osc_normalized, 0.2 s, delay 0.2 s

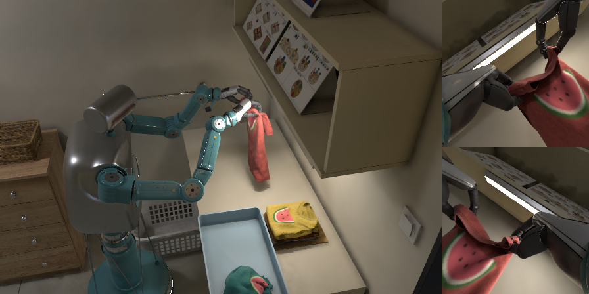R 707 -4 456, 76 31 -57, 53 21 82, 0, tips 16 40 123, 21 55 125, 4 55 124. L 706 131 427, 78 -25 -57, -55 18 -82, 1, tips 16 -42 123, 21 -58 125, 4 -58 125. Base. Camera 293 -1432 1378, 14 79 -60, 98 -20 -3

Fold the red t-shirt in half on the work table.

[0.107, 0.007, -0.007, 0.031, -0.053, 0.000, 0.99, 0.000, 0.000, 0.000, 0.000, 0.000, 0.000, 0.000, 0.000, 0.000, 0.107, -0.001, -0.010, -0.016, -0.063, 0.000, 1.00, 0.000, 0.000, 0.000, 0.000, 0.000, 0.000, 0.000, 0.000, 0.000, 0.000, 0.000, 0.000]
